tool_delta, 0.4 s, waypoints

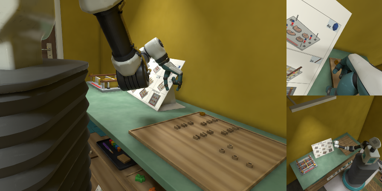R 158 213 919, 0 100 -1, 100 0 7, 21, tips 15 22 124, 15 72 125, 7 43 74, -10 41 66, -21 39 59. Base. Camera 1126, 1 27 96, 100 -5 0

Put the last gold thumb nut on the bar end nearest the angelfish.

R488546500500500445501t500500500i500500500m500500500r500500500l500500500 B500500500
